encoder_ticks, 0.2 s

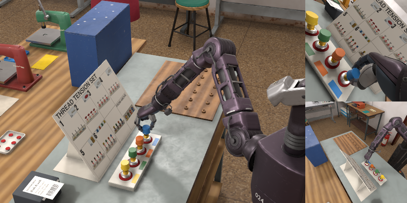R joints 25 135 -92 107 45 9 78, 151 -600 81, 0 0 -100, 79 -61 0, 21, tips 8 22 104, 20 55 105, 5 56 104, -8 34 49, -18 33 44. Torso joints 607. Base. Camera 860 537 1127, -45 -69 -57, -83 56 -2
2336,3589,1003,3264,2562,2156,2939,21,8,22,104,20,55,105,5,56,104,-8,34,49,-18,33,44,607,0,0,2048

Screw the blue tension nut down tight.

2413,3600,1056,3350,2640,1855,3064,6,17,52,91,18,42,100,5,43,99,-8,35,47,-18,34,43,605,0,0,2048
